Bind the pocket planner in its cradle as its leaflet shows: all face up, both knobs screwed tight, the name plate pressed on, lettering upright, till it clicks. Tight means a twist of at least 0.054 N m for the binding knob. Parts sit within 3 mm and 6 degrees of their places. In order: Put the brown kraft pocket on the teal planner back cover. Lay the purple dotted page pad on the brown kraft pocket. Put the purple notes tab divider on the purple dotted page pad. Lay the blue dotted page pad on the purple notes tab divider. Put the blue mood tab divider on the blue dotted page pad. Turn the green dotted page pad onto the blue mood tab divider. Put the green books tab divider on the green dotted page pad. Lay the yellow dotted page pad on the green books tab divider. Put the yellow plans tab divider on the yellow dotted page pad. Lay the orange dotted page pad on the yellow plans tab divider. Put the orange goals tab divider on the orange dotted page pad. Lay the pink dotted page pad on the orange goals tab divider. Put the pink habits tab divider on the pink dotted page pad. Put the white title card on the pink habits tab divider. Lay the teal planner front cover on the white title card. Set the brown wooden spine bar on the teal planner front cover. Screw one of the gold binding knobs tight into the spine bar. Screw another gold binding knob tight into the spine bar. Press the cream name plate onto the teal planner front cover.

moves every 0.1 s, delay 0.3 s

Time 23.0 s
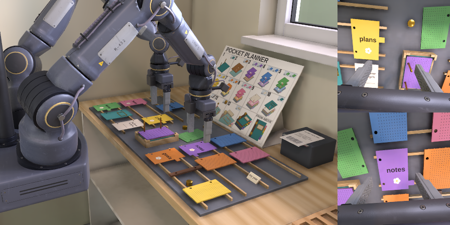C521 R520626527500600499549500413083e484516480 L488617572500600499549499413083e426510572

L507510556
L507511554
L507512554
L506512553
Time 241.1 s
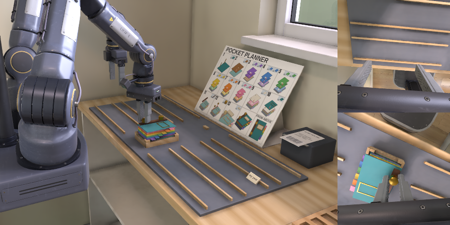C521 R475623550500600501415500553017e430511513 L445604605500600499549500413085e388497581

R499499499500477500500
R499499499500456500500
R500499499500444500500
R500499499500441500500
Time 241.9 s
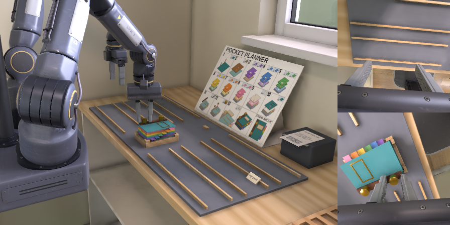C521 R475623550500600500404500473027e438508509 L445604605500600499549500413085e388497581

R500500499500442500500
R499499499500442500500
R499499499500442500500
R499499499500442500500
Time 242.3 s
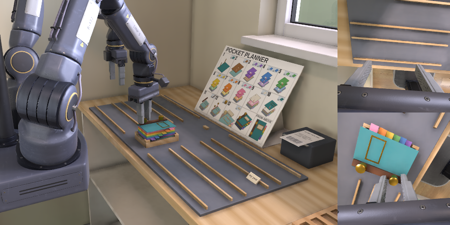C521 R475623550500600500454500411027e447506504 L445604605500600499549500413085e387497581

R500500499500443500500
R500500499500441500500
R500499499500443500500
R500499499500442500500
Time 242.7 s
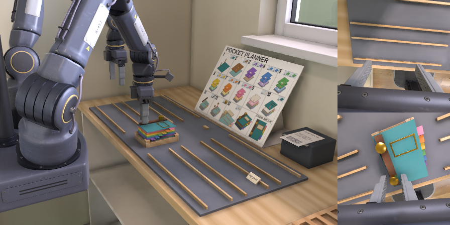C521 R475623550500600500536500407027e456506499 L445604605500600499549500413085e387497581

R499499498500442500500
R499500498500443500500
R500499499500442500500
R500499499500442500500
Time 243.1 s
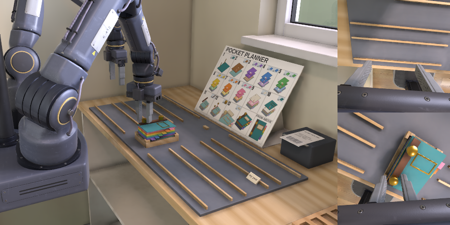C521 R475623550500600500593500463027e464508495 L445604604500600499549500413085e387497581

R500499499500442500500
R499500499500443500500
R499500499500442500500
R499500499500442500500
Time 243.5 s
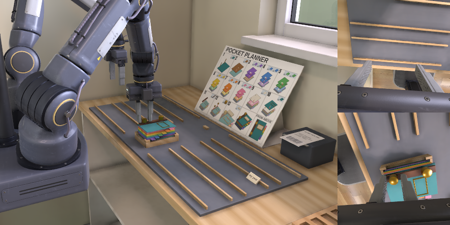C521 R475622550500600500590500543027e472511491 L445604604500600499549500413085e387497581

R500499499500441500500
R500499499500443500500
R500500499500443500500
R499500499500442500500
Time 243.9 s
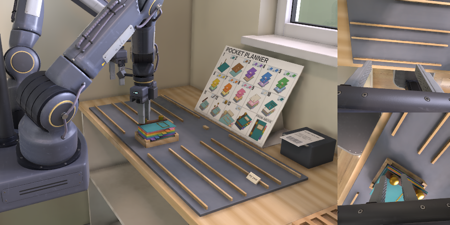C521 R475622550500600500529500596027e479515488 L445604604500600499549500413085e387497581

R499499499500442500500
R499499499500446500500
R500500499500465500500
hold
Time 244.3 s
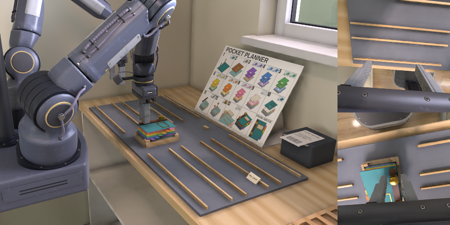C521 R475622550500600500458500591027e486520485 L445604604500600499549500413085e387497581

hold
R499499499501500500473
hold
hold
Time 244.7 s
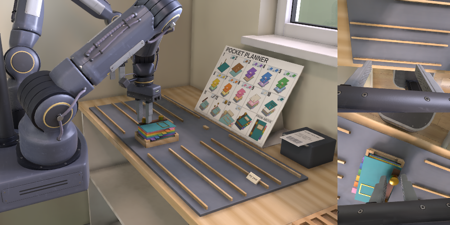C521 R475622550500600500418500558027e489523484 L445604604500600499549500413085e387497581

hold
hold
hold
hold
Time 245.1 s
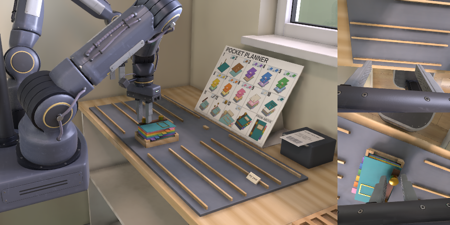C521 R475622549500600501418500558021e489523483 L445604604500600499549500413085e387497581

hold
R500500499500523500500e498499502
R500500499500546500500
R500500499500558500500
R500500499500559500500
R500500499500558500500
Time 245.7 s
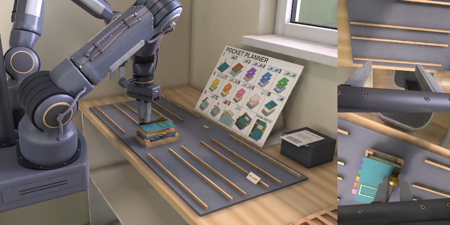C521 R475622549500600501420500559017e489523484 L445604604500600499549500413085e387497581

R500500499500559500500
R500500499500558500500
R500500499499559500500
R500500498499558500500
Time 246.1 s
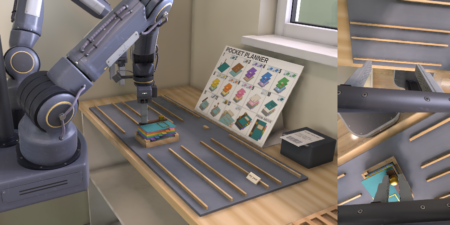C521 R475622550500600500498500600017e483518486 L445604604500600499549500413085e387497581

R500500498500557499500
R500500498500557499500
R500500498500558500500
R499500499500558500500
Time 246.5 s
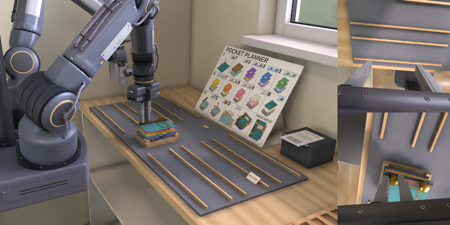C521 R475622550500600500573500569017e476514490 L445604605500600499549500413085e387497581

R499500499500558500500
R499500499500557500500
R499500499500558500500
R499500499500557500500
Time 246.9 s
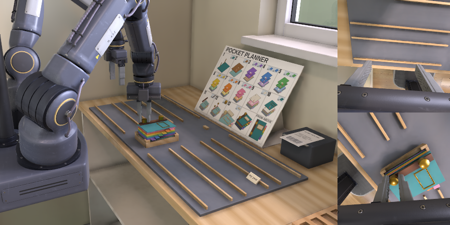C521 R475622550500600500600500492017e469510493 L445604604500600499549500413085e387497581

R499500499500559500500
R499500499500558500500
R499500499500557500500
R499500499500558500500
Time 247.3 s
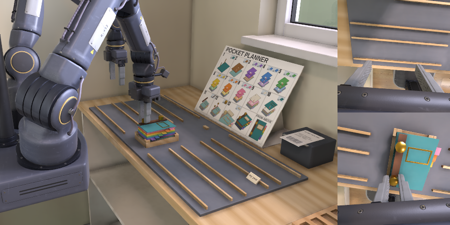C521 R475623550500600500563500422017e461507497 L445604604500600499549500413085e387497581

R499500500500558500500
R499500500500557500500
R499500500500557500500
R500500499500558500500
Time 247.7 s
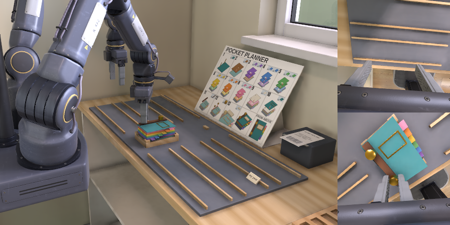C521 R475623549499600500483500401017e452506501 L445604604500600499549500413085e387497581

R500500499500557500500
R500500499500557499500
R500500500500558499500
R500500500500558500500
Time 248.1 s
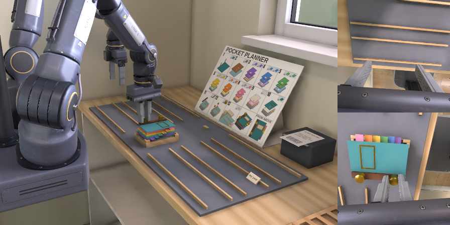C521 R475623550499600500422500437017e443507506 L445604604500600499549500413085e387497581

R500500500500555500514
R500500500500534499510
R500500500500513499500
R500500499
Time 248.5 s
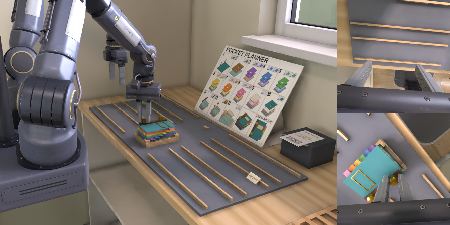C521 R475623549500600500403500525017e433509512 L445604604500600499549500413085e388497581

R500499498500496500500
R499499498500477500500
R499500498500456500500
R500500498500445500500e527491486
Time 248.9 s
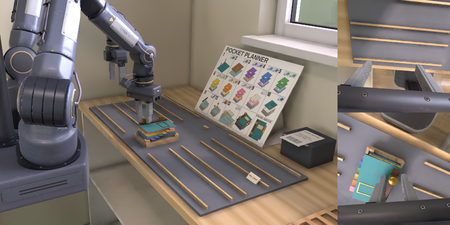C521 R475623550500600500415500553027e429511514 L445604605500600499549500413085e388497581

R500499499501441500500
R500499499501442501500
R500499499500443500500
R500499499500442500500
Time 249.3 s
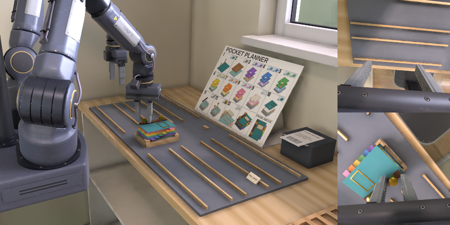C521 R475623550500600500400500504027e436508510 L445604605500600499549500413085e387497581

R499499499500442500500
R499499499500442500500
R500499499500443500500
R500500499500443500500
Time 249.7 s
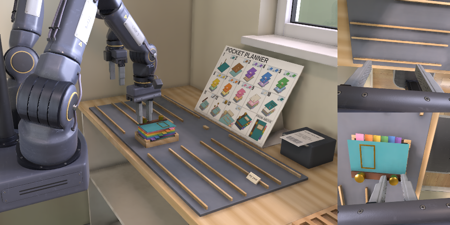C521 R475623550500600500423500436027e446506505 L445604605500600499549500413085e387497581

R500500498500442500500
R499499498500443500500
R499499498500442500500
R499500499500443500500
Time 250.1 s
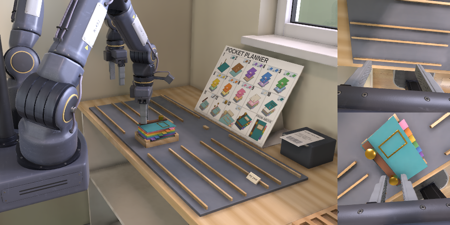C521 R475623550500600500505500400027e455507500 L445604605500600499549500413085e387497581

R500500499500442500500
R500499499500441500500
R500499499500443500500
R500500499500443500500
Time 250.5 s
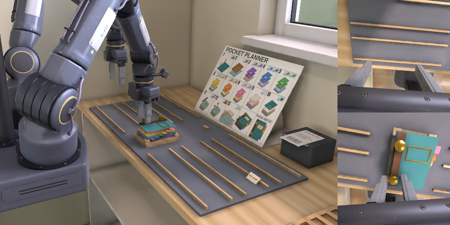C521 R475623549500600500577500436027e463508496 L445604604500600499549500413085e387497581

R500500499500442500500
R499500499500442500500
R499499499500443500500
R499499499500441500500
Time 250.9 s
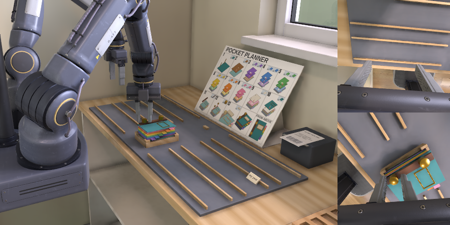C521 R475623549500600500599500513027e471511492 L445604604500600499549500413085e387497581

R500499499500442500500
R500500499500442500500
R500500499500442500500
R499500500500442500500
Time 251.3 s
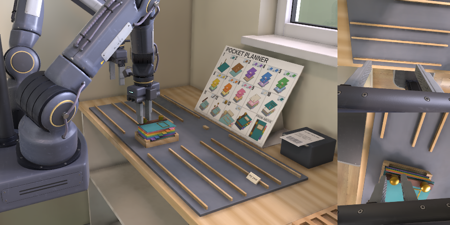C521 R475623550500600500565500576027e478515489 L445604604500600499549500413085e387497581

R499499500500441500500
R499499499500442500500
R500500499500445500500
R500500499500464500500
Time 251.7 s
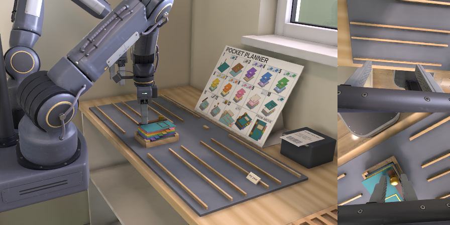C521 R475623550500600500478500598027e485519486 L445604604500600499549500413085e387497581

R499500499
R499499499
R499499499501500500473
hold
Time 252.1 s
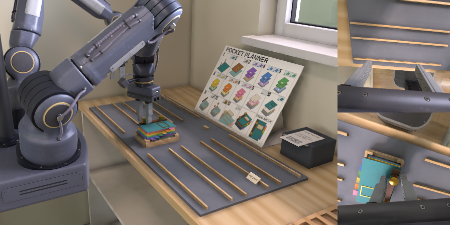C521 R475623550500600500420500559027e490524484 L445604604500600499549500413085e387497581

hold
hold
hold
hold
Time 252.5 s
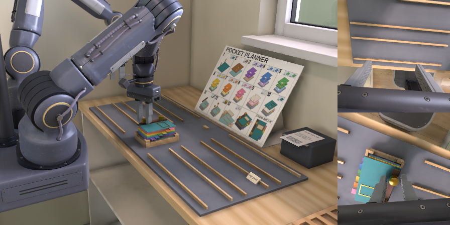C521 R475623550500600501418500558027e490524483 L445604604500600499549500413085e387497581

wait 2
R500500499500522500500
R500500499500545500500
R500500499500555500500
R500500499500555500500
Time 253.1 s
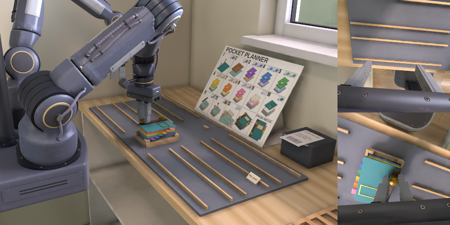C521 R475623550500600501418500558017e490524483 L445604604500600499549500413085e387497581

R500500499500556500500
R500500499500556500500
R500500499500555500500
R500500498500556500500e487492507
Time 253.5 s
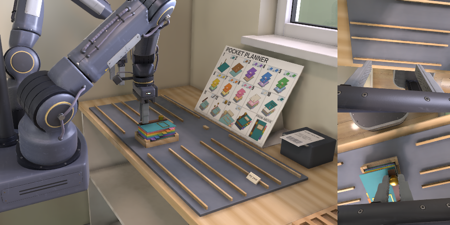C521 R475623550500600500475500597017e485519486 L445604604500600499549500413085e387497581

R500500498500555500500
R500500498499557500500
R500500498499556500500
R499500499500556499500
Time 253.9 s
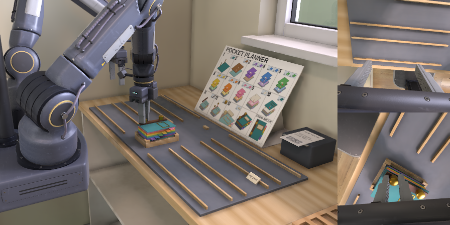C521 R475623550500600500542500591017e479515488 L445604605500600499549500413085e388497581

R499500499500554499500
R499500499500556500500
R499500499500555500500
R499500499500556500500
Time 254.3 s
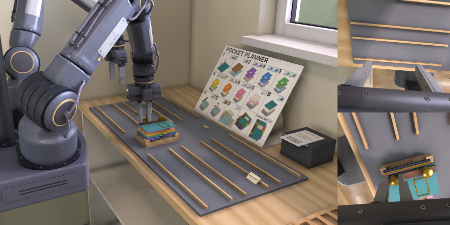C521 R475623550500600500594500533017e472511492 L445604605500600499549500413085e387497581

R499500499500556500500
R499500499500555500500
R499500499500547500500
R499500499500540500500
